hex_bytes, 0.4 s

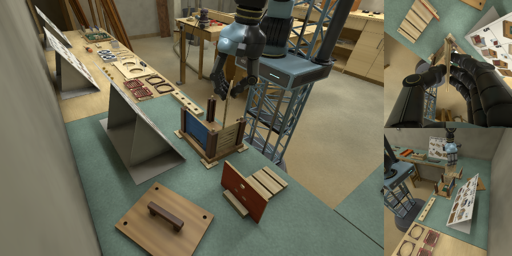R 116 273 535, -8 100 1, -96 -8 27, 1, tips 0 -13 176, 30 10 178, 0 11 178, -30 11 178. Base. Camera 554, 2 62 79, 100 -2 0

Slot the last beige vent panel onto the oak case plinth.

6519948137F07AFB53FFF800800800800800800800800800800800800800800800
